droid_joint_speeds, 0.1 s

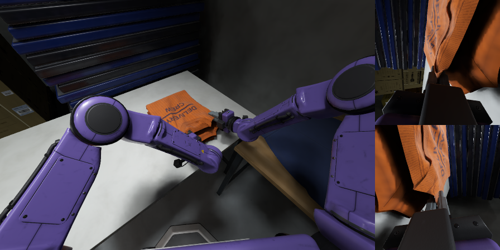R joints 132 17 5 111 -60 52 -99, 620 -171 107, 80 49 -34, 29 18 94, 8. L joints 114 -14 51 97 -75 -121 95, 512 5 102, 80 49 -34, -29 -18 -94, 8. Torso joints 689. Base. Head -5 49. Camera 128 -6 602, 66 -5 -75, -8 -100 0

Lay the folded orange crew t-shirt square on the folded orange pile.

[-0.06, 0.02, -0.02, 0.04, -0.02, 0.09, -0.09, 0.95, -0.17, 0.06, 0.09, 0.00, 0.00, -0.25, 0.14, 0.92, -0.003, 0.000, 0.000, 0.00, 0.00, 0.00]
